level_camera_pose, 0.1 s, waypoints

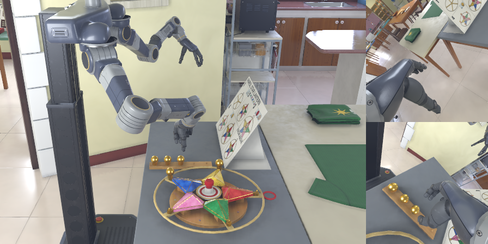R -3 763 1412, 0 100 0, -29 0 96, 50, tips 15 14 125, 24 80 126, 6 79 125, -10 41 66, -21 39 59. L 43 651 2171, 0 100 0, -91 0 42, 96, tips 15 12 123, 21 -106 124, 4 -106 125, -13 -107 122, -28 -104 102. Base. Camera 1650, 0 43 91, 100 -1 0
R499691603500600500471500596050t500500500i500500500m500500500r500500500l500500500 L511663793500600500409500542096t500500500i500500500m500500500r500500500l500500500 B500500500

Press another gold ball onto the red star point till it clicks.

R499704603500600500472500596050i500499500m499499500r500500499
